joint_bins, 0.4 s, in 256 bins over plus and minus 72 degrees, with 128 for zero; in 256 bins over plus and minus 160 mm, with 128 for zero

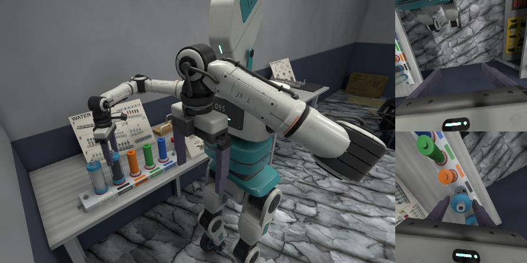R joints 93 67 -92 101 -89 91 -107, 450 -366 971, 0 0 -100, 63 78 0, 71. L joints 110 37 -74 99 112 -115 69, 406 170 1185, 0 0 -100, 0 100 0, 128. Torso joints 393. Base. Camera 669 468 1516, -58 -66 -48, -74 67 -2

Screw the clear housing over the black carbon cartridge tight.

126 128 131 128 128 129 55 141 128 128 128 128 128 128 128 255 128 128 128 128
